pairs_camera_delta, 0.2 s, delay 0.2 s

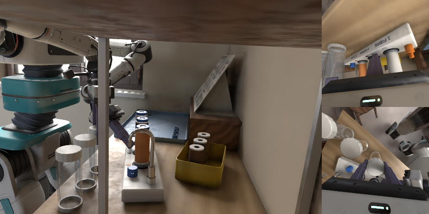R -193 93 747, -5 98 22, -40 -22 89, 58. L -112 135 871, 64 72 -27, 52 -15 84, 0. Base. Camera 381, 5 -98 -21

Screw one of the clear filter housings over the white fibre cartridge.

R: position x=+2 y=-43 z=-9 rotation rx=+0.1 ry=-1.7 rz=-0.4 grip=-10 | L: position x=+0 y=+2 z=+2 rotation rx=+0.4 ry=-0.2 rz=+0.4 | base forward=+0 left=+0 turn_left=+0.0
